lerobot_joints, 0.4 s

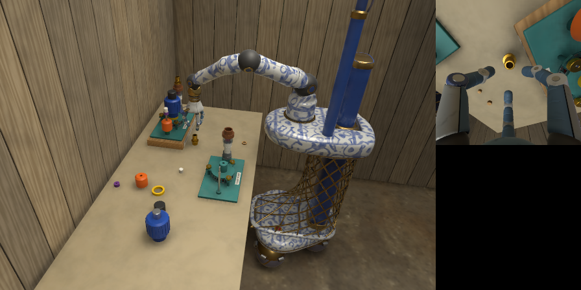R joints -31 60 -44 84 47 56 35, 595 30 125, -1 0 -100, 47 -88 -1, 54, tips 0 -35 146, 30 18 146, -30 17 146. Torso joints 594. Base. Camera 293 1491 1042, 10 -81 -57, -99 -14 3
{"j1.pos": -30.6, "j2.pos": 60.0, "j3.pos": -44.4, "j4.pos": 84.2, "j5.pos": 46.7, "j6.pos": 56.2, "j7.pos": 35.3, "grip.pos": 38, "thumb_x.pos": 0.0, "thumb_y.pos": -35.0, "thumb_z.pos": 146.3, "index_x.pos": 30.3, "index_y.pos": 17.6, "index_z.pos": 146.2, "middle_x.pos": -30.3, "middle_y.pos": 17.4, "middle_z.pos": 146.0, "t1.pos": 593.6, "forward.pos": 0.0, "left.pos": 0.0, "turn_left.pos": 0.0}

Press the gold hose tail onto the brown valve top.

{"j1.pos": -29.3, "j2.pos": 63.0, "j3.pos": -41.9, "j4.pos": 83.8, "j5.pos": 48.7, "j6.pos": 52.4, "j7.pos": 34.3, "grip.pos": 38, "thumb_x.pos": 0.0, "thumb_y.pos": -35.1, "thumb_z.pos": 146.2, "index_x.pos": 30.7, "index_y.pos": 17.7, "index_z.pos": 146.1, "middle_x.pos": -30.7, "middle_y.pos": 18.1, "middle_z.pos": 146.0, "t1.pos": 593.6, "forward.pos": 0.0, "left.pos": 0.0, "turn_left.pos": 0.0}
